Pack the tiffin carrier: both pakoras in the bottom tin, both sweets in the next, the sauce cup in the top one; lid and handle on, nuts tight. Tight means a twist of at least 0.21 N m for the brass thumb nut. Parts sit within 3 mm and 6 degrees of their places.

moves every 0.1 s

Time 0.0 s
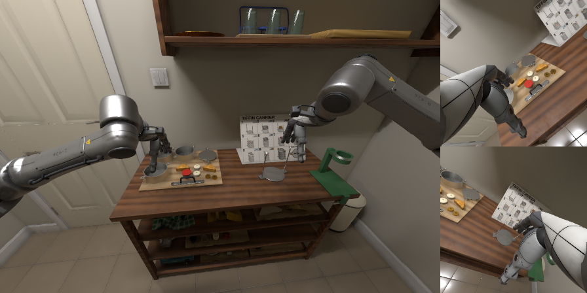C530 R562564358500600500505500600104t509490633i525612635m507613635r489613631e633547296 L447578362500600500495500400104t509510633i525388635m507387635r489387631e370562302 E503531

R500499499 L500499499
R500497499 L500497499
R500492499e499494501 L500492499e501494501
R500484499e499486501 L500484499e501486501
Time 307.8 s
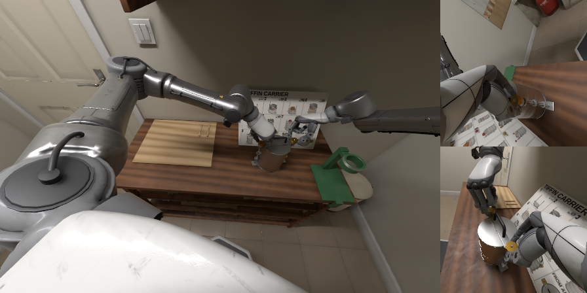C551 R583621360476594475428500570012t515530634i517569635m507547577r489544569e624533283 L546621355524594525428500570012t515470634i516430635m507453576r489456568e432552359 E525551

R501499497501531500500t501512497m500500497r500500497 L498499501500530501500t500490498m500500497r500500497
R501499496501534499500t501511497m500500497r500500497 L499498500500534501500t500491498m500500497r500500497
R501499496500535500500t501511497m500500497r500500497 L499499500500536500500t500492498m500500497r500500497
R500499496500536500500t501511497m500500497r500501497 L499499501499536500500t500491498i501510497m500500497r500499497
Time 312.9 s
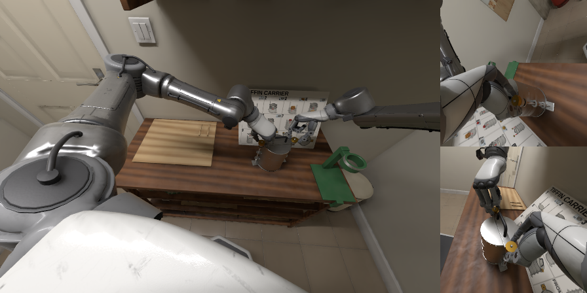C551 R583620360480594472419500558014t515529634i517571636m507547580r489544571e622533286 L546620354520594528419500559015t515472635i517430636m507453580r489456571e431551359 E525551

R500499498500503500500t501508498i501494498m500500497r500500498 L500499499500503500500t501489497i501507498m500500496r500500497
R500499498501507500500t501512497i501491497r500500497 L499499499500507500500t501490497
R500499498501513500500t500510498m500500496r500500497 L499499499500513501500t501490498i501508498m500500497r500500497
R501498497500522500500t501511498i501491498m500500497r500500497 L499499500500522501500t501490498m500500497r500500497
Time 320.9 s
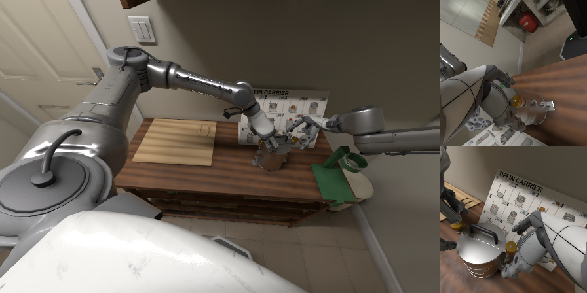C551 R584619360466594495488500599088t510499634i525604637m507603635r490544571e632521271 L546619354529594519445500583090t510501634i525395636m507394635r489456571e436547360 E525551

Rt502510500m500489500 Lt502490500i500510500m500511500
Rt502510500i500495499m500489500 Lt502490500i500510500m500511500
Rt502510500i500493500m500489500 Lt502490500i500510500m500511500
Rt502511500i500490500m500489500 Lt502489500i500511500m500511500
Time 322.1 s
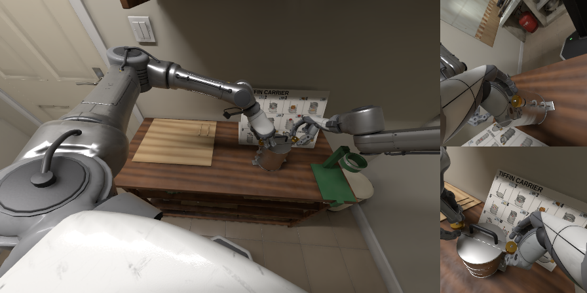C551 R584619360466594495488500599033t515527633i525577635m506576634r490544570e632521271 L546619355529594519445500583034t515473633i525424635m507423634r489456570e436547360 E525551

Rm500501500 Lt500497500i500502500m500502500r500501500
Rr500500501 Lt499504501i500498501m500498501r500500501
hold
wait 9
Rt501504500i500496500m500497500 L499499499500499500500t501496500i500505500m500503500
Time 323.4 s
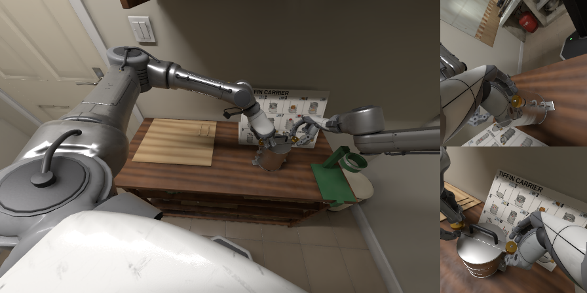C551 R584619360466594495488500599038t514523634i525578636m506578635r489544571e632521271 L546619355528594519444500583038t514476634i526422636m507422635r489457571e436547360 E525551

Rt501507500i500492500m500494500 Lt501493500i500508500m500506500
Rt502510500i500489499m500491500 Lt502490500i500511499m500509500
Rt501506500i500494499m500490500 L500499500t502489500i500511499m500511500
Rt500499500i500495500m500495500 Lt500501500i500506500m500511500
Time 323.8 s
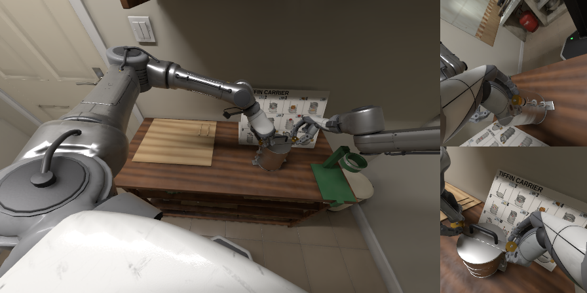C551 R584619360466594495488500599023t515530635i525569635m506569636r489544571e632521271 L546619355528594519444500583022t515470635i526432636m507432636r489457571e436546360 E525551

Rt500501500i500499500m500501500 Lt500495498i499503499m500500499
Rt501513496i499494498m500496497r500500499 Lt502481494i498508497m500504497r500500497
Rt503526492i498489496m500490496r500500497 Lt503469488i497513494m499508494
Rt504532488i498485495m500486494 Lt503468487i498516494m499511494r500500497
Rt503531488i498485495r500500497 Lt503468488i497518494m499512495r500500497
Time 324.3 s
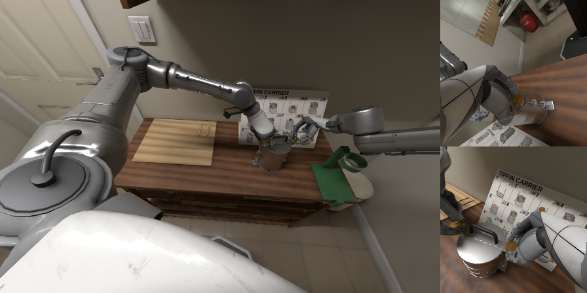C551 R584619360466594495488500599020t515532634i525568635m507567634r489544569e632521270 L545619355528594519444500583020t516468634i526432635m506432634r489457568e436547360 E525551

Rt503531488i498483495m499487495r500500497 L500499498500501500500t503469488r500500497
Rt503530488i497484494r500500497 L500499498500502500500t503469488r500500497
Rt503529489m499488495r500500497 L500499499500504500500t503468488r500499497
Rt503527491i497485495m500490496r500501497 L499499499500506500500t503468488r500499497
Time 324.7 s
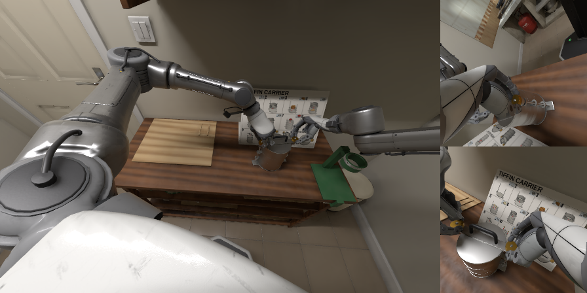C551 R584619360466594495488500599019t516532634i525568635m506567634r489544565e632521270 L545619355529594518447500585019t516468634i525432636m506433634r489456565e436547360 E525551

Rt502525491i498487495m500491496r500501497 L499499500500513500500t503468487r500499497
Rt502524492i499487496m500492497r500501497 L499499500500520500500t503469488e518508502
Rt502522493i499488496 L500499500500524500500t503469488r500499498
Rt502522493m500493497r500501498 L500499500500524500500t502470488
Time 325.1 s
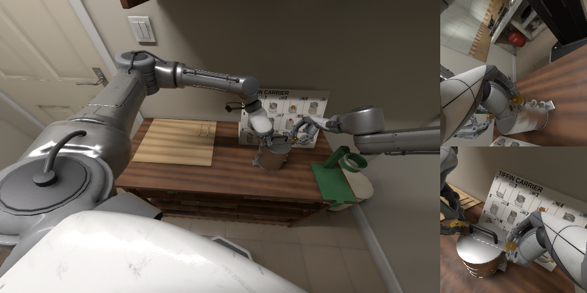C551 R584619360466594495488500599019t515532634i526568635m506567634r489545562e632521270 L545619355532594511465500594019t516467634i525432636m506433634r489455562e441550360 E525551

Rt502521493 L500499500500524500500t502470488r500498499
Rt502521493i497489496r500502499 L500499500501524500500t502470488
Rt502521493 L500499500501524500500t502470488i498518493e529505500
Rt502522493i498488496 L500499500500523501500t502470488
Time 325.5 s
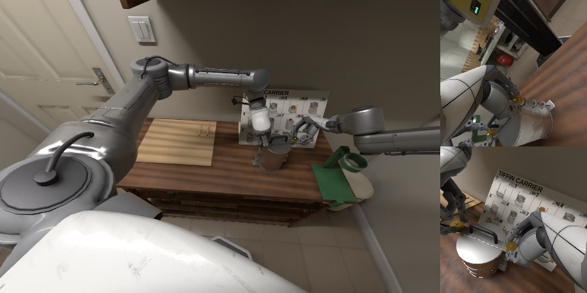C551 R584619360466594495488500599020t515532634i526568635m506567634r489547560e632521270 L545619355535594500499500600019t516467634i525432636m506433634r489453560e450554360 E525551

Rt502523492i498487496m500492497 L500499499500515501500t502470488
Rt502524492m500491497 Lt502470488
Rt502524492 Lt502470488
Rt502524492 Lt502470488
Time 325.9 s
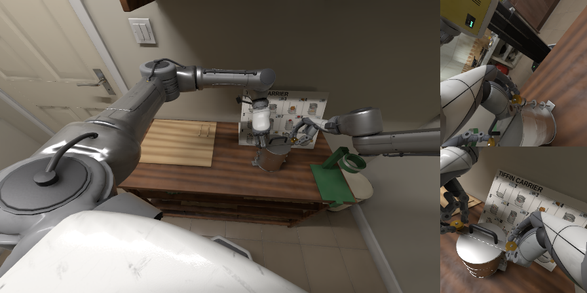C551 R584620360466594495488500599020t516532634i526568635m506567635r489547560e632522270 L545620355533594494516501599018t516467634i527433635m506433634r489453560e454555360 E525551

Rt502523492 Lt502470488
Rt502523492 Lt501470488
Rt502523493m500492497 Lt501470488
Rt501523493 Lt501470488
Rt501522493 Lt501477492i497513495m501509496
Rt501522493 Lt500492498i499505499m500503499
Rt501522493 Lt500501500i500499500m499500500
Rt501521493i498488496m500493497 Lm499499500
Rt501521493 L500500499501500500500i500499500m500499500
Rt501521493 L500500499501498500500t500500499i500499500m501499500
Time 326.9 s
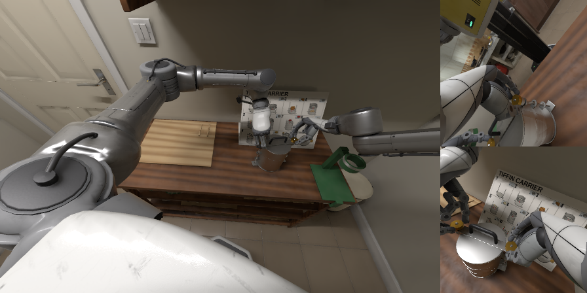C551 R584620360466594495488500599020t515532634i526568635m506567635r489547560e632522271 L545620355533594494516500599022t515470634i527431636m505432635r489453560e454555360 E525551

Rt501521493i498487496 L499499499500496500500t500502500i500497500m500497500
Rt501522493m500492497 L498499499500491500500t499506500i499492500m500493500r500501503
Rt501522492 L498499498500485500500t499508500i499491499m501491500r500503506e484497500
Rt501522492 L499499497500474499500t499505501i499494500r500503507
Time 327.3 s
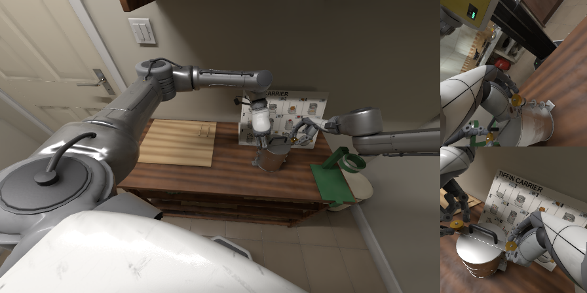C551 R584620360466594495488500599020t515532634i526568636m506567635r489547560e632523271 L545621355533594499503500600034t514475634i526424635m506425635r489455563e450555361 E525551

Rt501522493 L499499497501464499500t500502500r500502507
Rt501522493 L499499497501459500500e466486498
Rt501523492i498486495 L499498496500460499500m500500501r500500503
Rt501523492 L500498496500475498500e485485499
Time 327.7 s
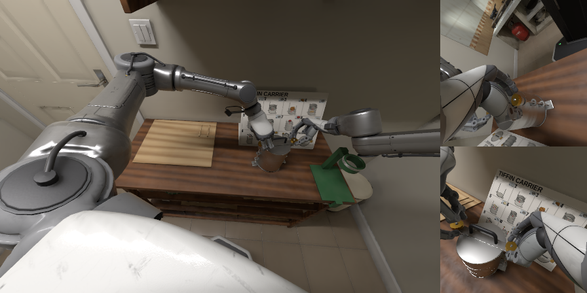C551 R584621360466594495488500599020t515532634i526568636m506567635r489547560e633523271 L545622355528594518450499587039t514477634i526422636m507422635r489457570e438549360 E525551

Rt501522493 L499499497500491498500r500500501e495494500
Rt501522493
Rt501522493
R499499499t501522492
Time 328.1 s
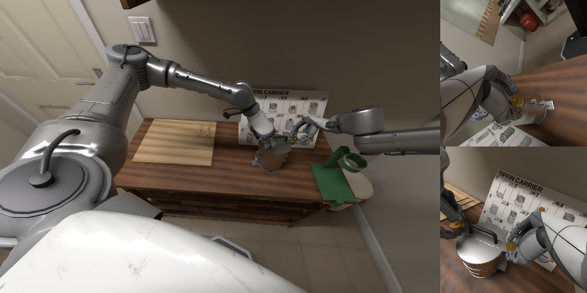C551 R584619360466594495488500599019t515532634i526568635m506567635r489547560e632521270 L545619355528594520443500582039t514477634i526422636m507422636r489457571e436545360 E525551

Rt501522493
Rt501522493
Rt501523492 L500499499
Rt501523492 Lt500499501i500502500m500502500
Rt501523492 L500499498499500500500t501496501i500506500m500506500
Rt501523492 Lt501492501i500509500m500509500
Rt501523492 Lt502490500i500511500m500511500
